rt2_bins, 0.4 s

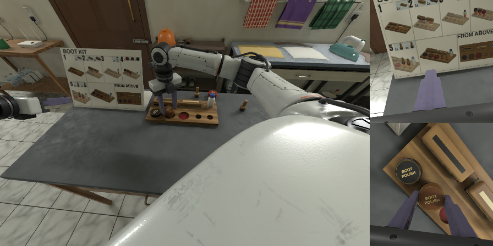R 536 -287 860, 1 0 -100, -10 -100 0, 54. L 769 65 954, 59 -60 -54, -71 -70 0, 0. Base. Head -40 49. Camera 130 -50 1280, 51 -42 -75, -64 -77 0

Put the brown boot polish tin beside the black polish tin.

0 126 128 123 128 128 128 167 128 128 128 128 128 128 255 128 128 128 128 128
